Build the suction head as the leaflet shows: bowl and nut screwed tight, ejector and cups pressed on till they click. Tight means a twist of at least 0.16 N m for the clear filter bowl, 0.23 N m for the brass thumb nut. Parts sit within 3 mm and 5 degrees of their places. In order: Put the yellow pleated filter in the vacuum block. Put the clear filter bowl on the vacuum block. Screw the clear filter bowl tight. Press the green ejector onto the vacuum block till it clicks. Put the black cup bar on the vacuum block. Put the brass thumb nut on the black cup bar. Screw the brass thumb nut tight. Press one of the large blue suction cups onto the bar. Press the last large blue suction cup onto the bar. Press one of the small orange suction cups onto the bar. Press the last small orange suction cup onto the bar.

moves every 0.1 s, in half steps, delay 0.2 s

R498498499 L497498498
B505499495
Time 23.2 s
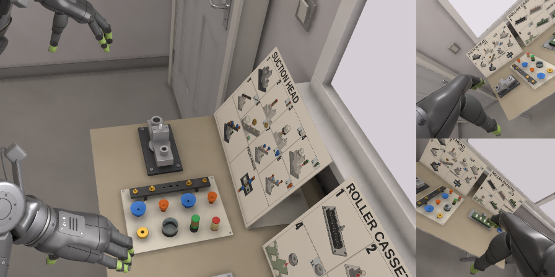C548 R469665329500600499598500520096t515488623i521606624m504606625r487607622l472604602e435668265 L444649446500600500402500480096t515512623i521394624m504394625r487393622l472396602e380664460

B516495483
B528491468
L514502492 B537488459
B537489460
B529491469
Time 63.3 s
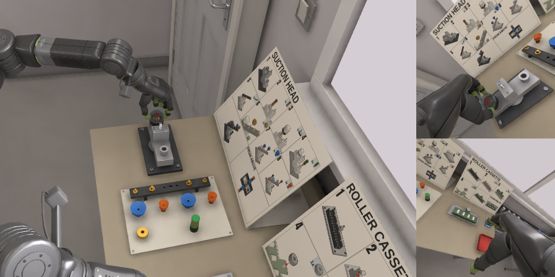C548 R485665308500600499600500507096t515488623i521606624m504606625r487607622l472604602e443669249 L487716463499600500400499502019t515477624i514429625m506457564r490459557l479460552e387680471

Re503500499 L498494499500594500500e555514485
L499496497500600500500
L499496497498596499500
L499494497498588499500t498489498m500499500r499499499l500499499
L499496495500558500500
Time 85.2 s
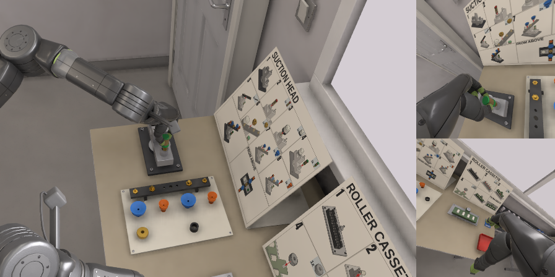C548 R485665307500600499600500507096t515488623i521606624m504606625r487607622l472604602e443669249 L495710435501600500444500417005t515468624i516440625m507455563r490457556l478458551e411661453

Lt504482493
hold
hold
L498496499
L497492498
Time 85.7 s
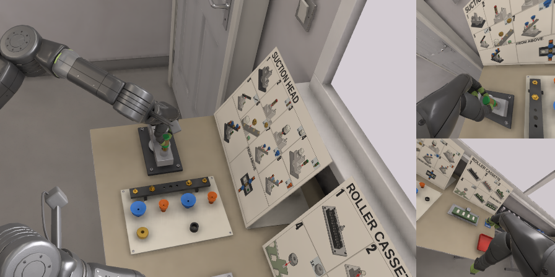C548 R485665308500600499600500507096t515488623i521606624m504606625r487607622l472604602e443669249 L495710435500600500444500417005t517468624i516440625m507455563r490457556l478458551e411661453

L497488498t501482494
L497488498
hold
hold
hold
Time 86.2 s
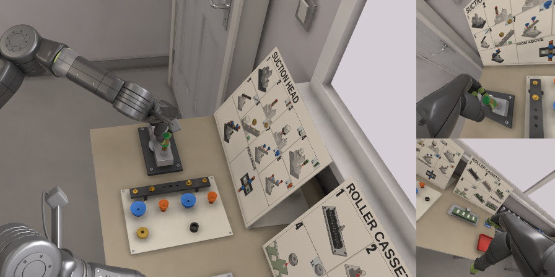C548 R485665308500600499600500507096t515488623i521606624m504606625r487607622l472604602e443669249 L495708435500600499444500417005t517468624i516440625m507455563r490457556l478458551e410661452

L497498501
L496500502501500498500
L495502504
L496504502
L497508498
L498508496
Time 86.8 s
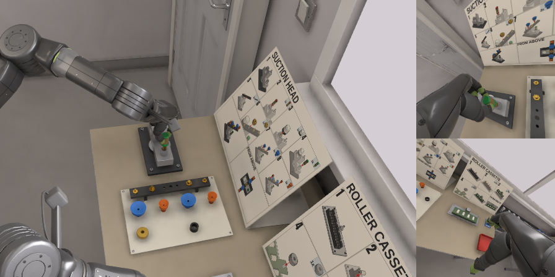C548 R485665308500600499600500507096t515488623i521606624m504606625r487607622l472604602e443669249 L494709436501600500444500417005t517468624i516440625m507455563r490457556l478458551e410661453

L498506499
L497508498
L497508498
L498508499
L498508499
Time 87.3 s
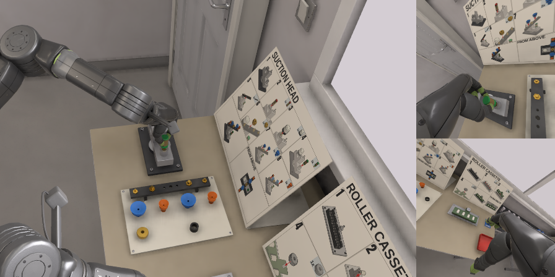C548 R485665308500600499600500507096t515488623i521606624m504606625r487607622l472604602e443669249 L494712436501600500444500417005t517468624i516440625m507455563r490457556l478458551e410663454

L498508499
L498508499
L498508499t500482494i503520492
L497504498
L498498499
